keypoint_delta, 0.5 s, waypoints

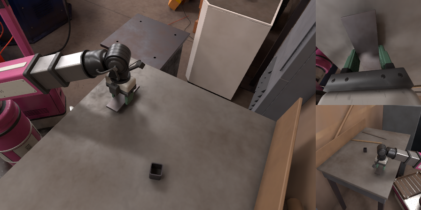R -95 625 500, 0 100 -1, 87 0 -50, 50. Camera 656, 5 80 59, 100 -6 0

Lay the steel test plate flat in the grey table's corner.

R526494599509499497492500507
